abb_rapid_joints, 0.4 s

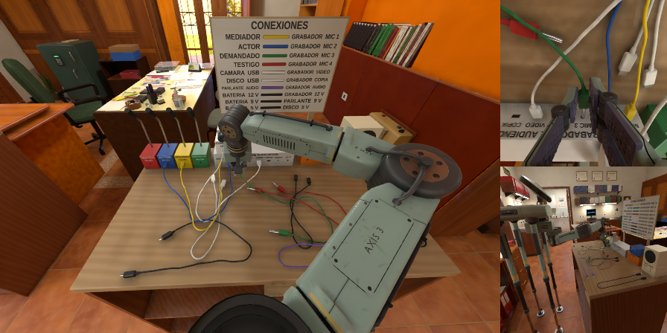R joints 55 106 -84 116 90 -78 60, 737 41 59, 33 2 -94, -5 100 0, 14. Torso joints 619. Base. Head 0 41. Camera 240 0 506, 75 0 -66, 0 -100 0
MoveAbsJ [55.0,106.2,-84.0,115.5,90.5,-78.2,60.3], vmax, fine, tool0;
g_MoveTo 14.0;
Set_torso [618.7];
Set_base [0.0,0.0,0.0];
Set_head [0.1,41.2];

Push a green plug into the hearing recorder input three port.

MoveAbsJ [54.0,105.3,-85.4,114.2,89.1,-77.7,60.0], vmax, fine, tool0;
g_MoveTo 9.0;
